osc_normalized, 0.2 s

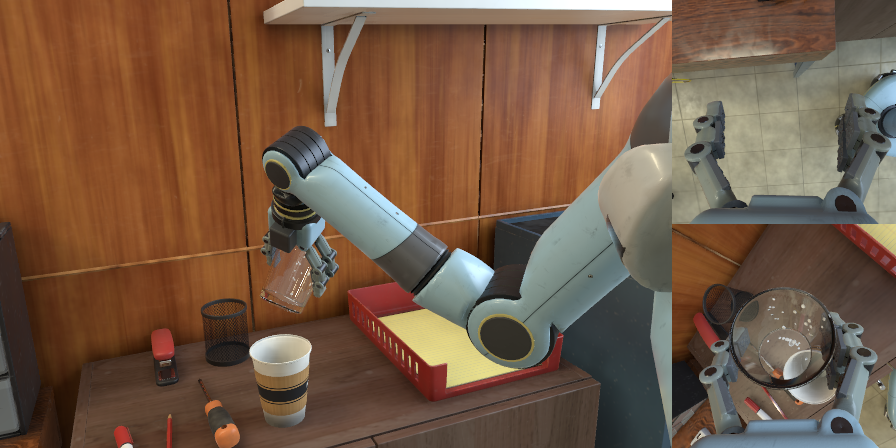R 555 -413 201, 30 -46 -84, -95 -2 -32, 77. L 579 281 141, 29 -32 -90, -78 -62 -4, 104. Camera 155 296 489, 41 -88 -25, -91 -42 -3

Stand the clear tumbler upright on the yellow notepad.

[-0.106, -0.284, 0.002, -0.113, 0.025, 0.122, -0.05, 0.000, 0.000, 0.000, 0.000, 0.000, 0.000, -1.00]
